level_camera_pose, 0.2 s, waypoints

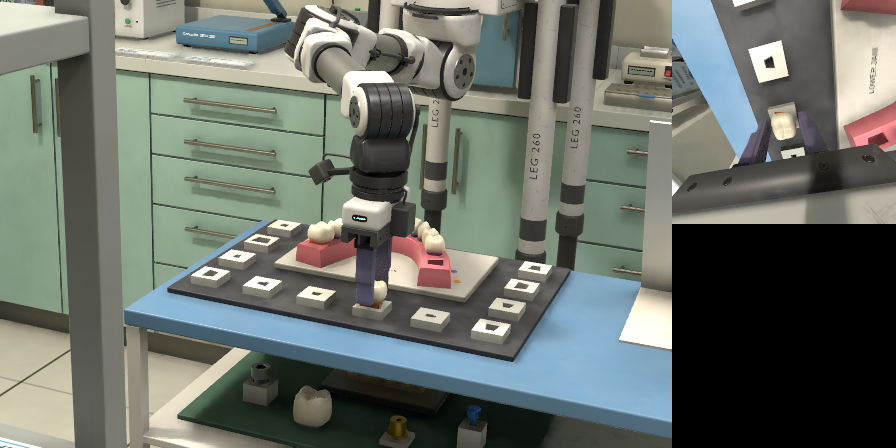R 62 513 1286, -1 100 0, 39 1 92, 40. Camera 554, 1 32 95, 100 -3 0
R516628572499600500539501592040

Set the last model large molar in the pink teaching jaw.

R516626572500600500538500592023
